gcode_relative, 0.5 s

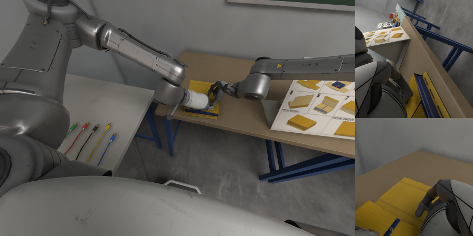R 595 -39 34, -10 46 -88, 97 23 0, 28, tips 15 20 122, 17 81 123, 7 47 81, -11 44 72. L 523 3 41, 55 -6 -83, -4 99 -10, 34, tips 14 -16 126, 17 -86 127, 7 -47 81, -11 -44 72. Base. Camera 125 17 510, 55 13 -83, 23 -97 0

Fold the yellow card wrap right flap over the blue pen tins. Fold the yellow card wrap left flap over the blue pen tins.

T1 G91 G1 X46.8 Y3.0 Z25.2 A-8.3 B0.0 C-0.5 S27.0
T2 G91 G1 X0.8 Y-1.3 Z-5.3 A3.5 B-1.5 C1.5 S34.8
T2 M100 (thumb) 0.3 1.0 -0.1
